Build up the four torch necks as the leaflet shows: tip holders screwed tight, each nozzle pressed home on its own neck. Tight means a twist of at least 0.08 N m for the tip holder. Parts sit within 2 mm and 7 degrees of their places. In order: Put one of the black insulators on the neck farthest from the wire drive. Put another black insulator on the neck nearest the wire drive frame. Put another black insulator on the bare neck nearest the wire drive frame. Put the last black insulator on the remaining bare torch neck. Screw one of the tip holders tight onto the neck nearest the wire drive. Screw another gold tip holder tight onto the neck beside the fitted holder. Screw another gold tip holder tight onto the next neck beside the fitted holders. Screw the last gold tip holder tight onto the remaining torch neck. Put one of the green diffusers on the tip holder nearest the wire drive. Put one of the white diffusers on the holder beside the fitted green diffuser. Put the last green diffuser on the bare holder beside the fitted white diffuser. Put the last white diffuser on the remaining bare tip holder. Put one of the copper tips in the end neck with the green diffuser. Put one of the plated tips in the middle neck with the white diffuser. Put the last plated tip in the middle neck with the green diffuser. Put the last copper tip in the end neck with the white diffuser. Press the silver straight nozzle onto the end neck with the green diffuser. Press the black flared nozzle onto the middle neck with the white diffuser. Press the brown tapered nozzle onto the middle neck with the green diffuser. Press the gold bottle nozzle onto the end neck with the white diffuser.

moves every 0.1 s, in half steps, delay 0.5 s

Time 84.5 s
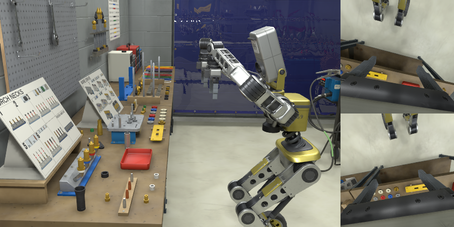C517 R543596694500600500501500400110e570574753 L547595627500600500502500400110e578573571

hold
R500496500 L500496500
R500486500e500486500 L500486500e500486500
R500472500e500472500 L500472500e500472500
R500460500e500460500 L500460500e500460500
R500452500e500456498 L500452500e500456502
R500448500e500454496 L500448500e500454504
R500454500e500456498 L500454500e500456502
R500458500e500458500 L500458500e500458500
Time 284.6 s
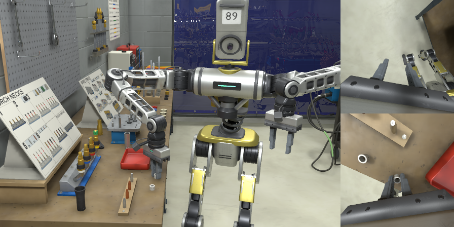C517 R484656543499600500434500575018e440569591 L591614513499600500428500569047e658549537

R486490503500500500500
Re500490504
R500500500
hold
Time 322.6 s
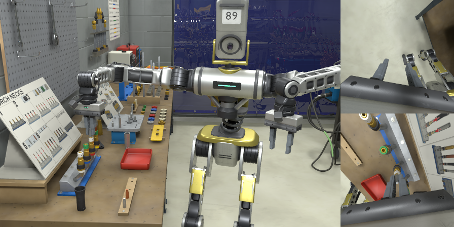C517 R419619558500600500403500524009e433569628 L591614513499600500428500569047e658549537

hold
hold
R500496500
R500478500
R500456496498498500500
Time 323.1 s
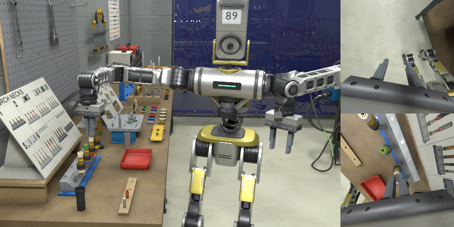C517 R419619558500600500403500524026e433569628 L591614513499600500428500569047e658549537

R503430480496498502500
R507422458494498502500e502464466
R513456427492498501500
R518500403492498501500
R523532393494498502500
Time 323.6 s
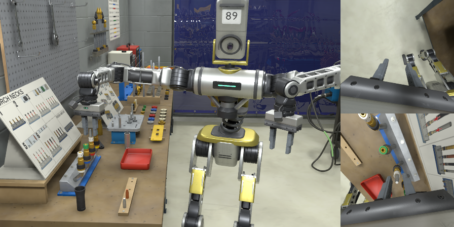C517 R419618558500600500403500524028e433569628 L591614513499600500428500569047e658549537

R527538393492496503500
R535542396490496503500
R540544400490498501500
R548546405490498501500
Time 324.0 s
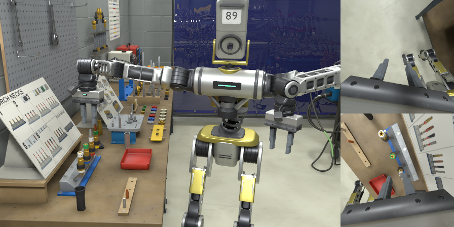C517 R421605546499600494403501522028e434562617 L591614513499600500428500569047e658549537

R554548409490496503500e527502430
R560548412490496503500e529510430
R565548416490498501500e530518432
R571550420490498501500e534518434
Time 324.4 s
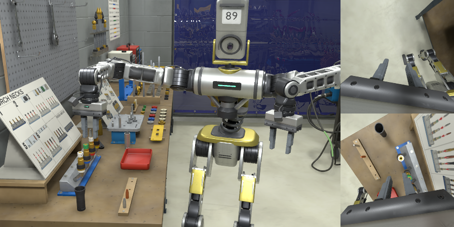C517 R427613524498599489402500520028e437561599 L591614513499600500428500569047e658548537

R575550425492498501500
R577552431492498501500
R570552438492496501500
R549550457492496501500
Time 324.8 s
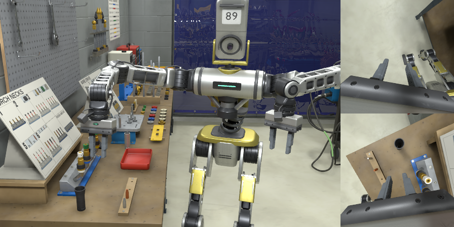C517 R439623505497598483402500518028e444563584 L591614513499600500428500569047e658548537

R525544478494498502500
R506530492
R502514498
R500504500
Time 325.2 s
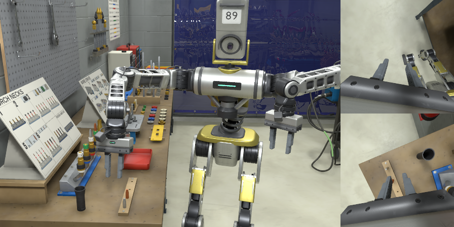C517 R455634490496597477401500516028e453568571 L591614513499600500428500569047e658548537

hold
hold
hold
R498514502
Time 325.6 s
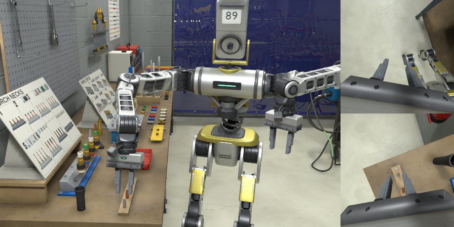C517 R460641485496597474401500515028e455571569 L591614513499600500428500569047e658548537

R498528502
R498538502
R498538500
R500532500
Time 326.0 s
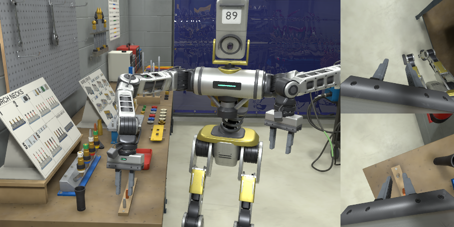C517 R461642485496596474401500515028e455571569 L591614513499600500428500569047e658548537

R500520500
R500508500
R500502500
hold
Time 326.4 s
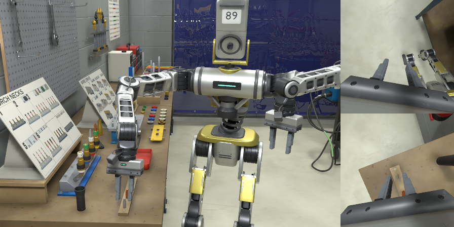C517 R460649486496597474401500515028e455575568 L591614513499600500428500569047e658548537

R500500500500500500471
hold
hold
hold
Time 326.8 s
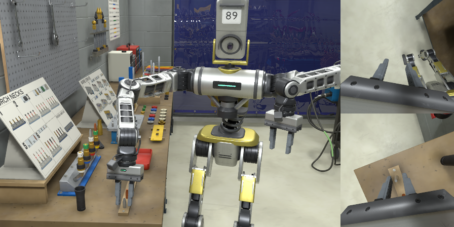C517 R460651486496597474401500515028e456576568 L591614513499600500428500569047e658548537

R498490500
R498470500
R496446504
R489430511
R485434517
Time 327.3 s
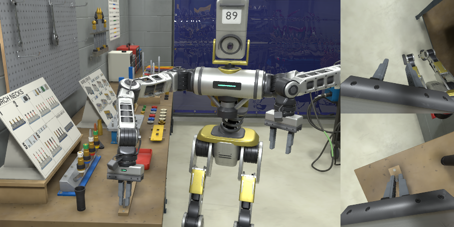C517 R460651485496596474401500515009e456576568 L591614513499600500428500569047e658548537

R483456523
R487480519
hold
R498498502
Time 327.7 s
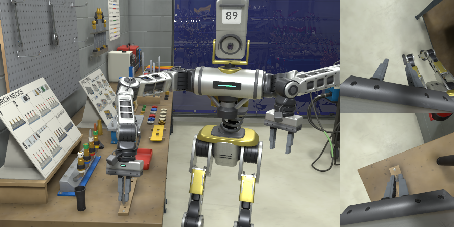C517 R459644486496596474401500515009e454571570 L591614513499600500428500569047e658548537

R500500500
hold
R495496508
R485488523
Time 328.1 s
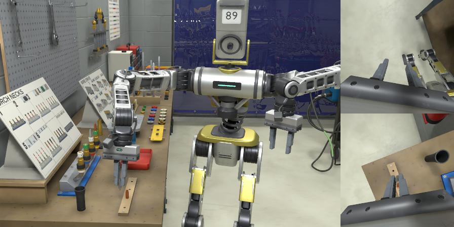C517 R456635490496596474401500515009e450568574 L591614513499600500428500569047e658548537

R467476544
R452464563e460478566
R441458574e459474580
R439456580
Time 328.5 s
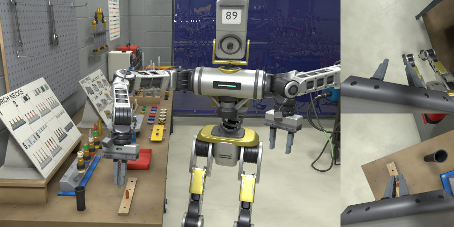C517 R456635490496597474401500515009e450568575 L591614513499600500428500569047e658548537

R437454582
R435452580
R435452580
R437452582
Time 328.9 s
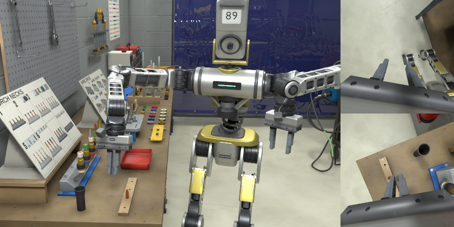C517 R446628502496596474401500515009e442564588 L591614513499600500428500569047e658549537

R437454582
R439456580
R450474565
R467504540
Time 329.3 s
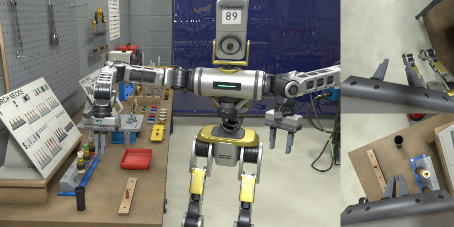C517 R433618520496596474401500515009e435563606 L591614513499600500428500569047e658549537

R483522519
R494518506
R500508502
R502504500
